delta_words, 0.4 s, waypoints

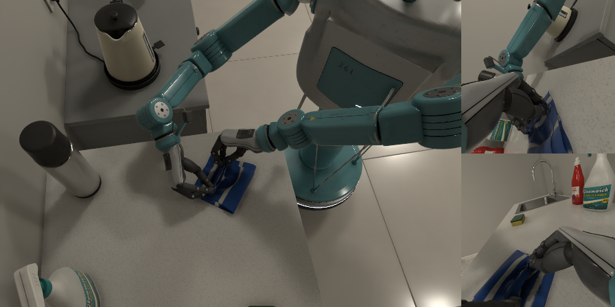R -35 815 292, 79 57 -24, -31 3 -95, 0, tips 15 40 125, 22 51 126, 3 50 125. L 4 816 368, -34 89 -29, 91 24 -34, 0, tips 14 -39 125, 22 -50 126, 5 -49 125. Camera 1749, 2 90 43, 100 -3 0

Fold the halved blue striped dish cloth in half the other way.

R up 3 tipaway 0t503524489i498487493m501497497 L up 1 away 2 tipaway 0t504474488i497514493m500503497
